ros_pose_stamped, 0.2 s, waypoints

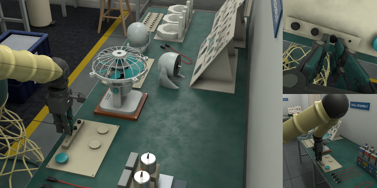R 502 -157 50, 0 0 -100, -12 -99 0, 13. Base. Camera 913 -1041 844, -13 81 -57, 99 15 -1
pose: {position: {x: 0.5020, y: -0.1566, z: 0.0496}, orientation: {x: -0.998, y: 0.059, z: 0.000, w: 0.000}}
gripper: {position: 0.0128}
base: {forward: 0.0000, left: 0.0000, turn_left: 0.000}

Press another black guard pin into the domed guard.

pose: {position: {x: 0.5026, y: -0.1561, z: 0.0554}, orientation: {x: -0.998, y: 0.057, z: -0.001, w: 0.001}}
gripper: {position: 0.0064}
base: {forward: -0.0001, left: 0.0000, turn_left: 0.000}
